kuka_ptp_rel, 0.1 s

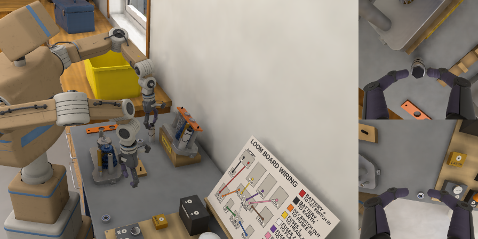R joints 109 2 -123 80 -60 23 -138, 433 -111 1001, 0 0 -100, 61 -79 0, 36, tips 0 -27 130, 0 26 131. L joints 106 46 -128 95 -56 4 -147, 434 368 954, 13 -4 -99, -26 -97 0, 34, tips 0 25 130, 0 -26 130. Torso joints 588. Base. Camera 670 -1065 1865, -6 86 -51, 99 11 7

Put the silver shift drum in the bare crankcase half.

L: PTP_REL {A1 -0.68, A2 -0.25, A3 -0.04, A4 -0.57, A5 0.51, A6 -0.17, A7 -0.21}
L: GRIP(28.1)
L: SET_index({index_x 0.0, index_y 1.3, index_z 0.0})
